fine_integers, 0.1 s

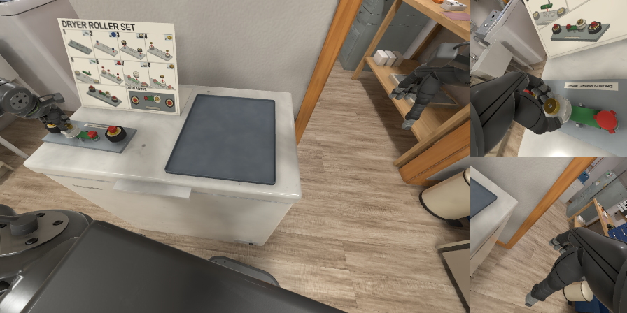R 498 -211 1092, 0 0 -100, 100 0 0, 81, tips 13 -10 103, 18 89 104, 3 89 105, -11 90 102, -24 88 86. L 355 680 914, -2 -2 -100, -60 -80 3, 32, tips 13 -18 104, 20 -62 105, 5 -62 105, -8 -34 52, -18 -33 47. Base. Camera 122 23 1319, 56 18 -81, 30 -95 0
49835,-21149,109238,22217,22210,-55,8060,1256,-1029,10331,1775,8900,10427,331,8949,10526,-1055,8991,10218,-2367,8785,8576,35546,67966,91386,29534,-9926,-157,3209,1284,-1758,10389,2017,-6221,10484,546,-6235,10485,-830,-3370,5247,-1821,-3306,4683,0,0,0

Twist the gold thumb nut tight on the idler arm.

49843,-21147,109238,22225,22223,-29,8060,1253,-1026,10332,1776,8898,10428,330,8947,10526,-1056,8989,10218,-2368,8783,8577,35757,68199,91673,31076,-4688,67,2250,1283,-2176,10390,2017,-5321,10483,529,-5862,10486,-830,-3348,5587,-1738,-3234,5021,1,-2,0
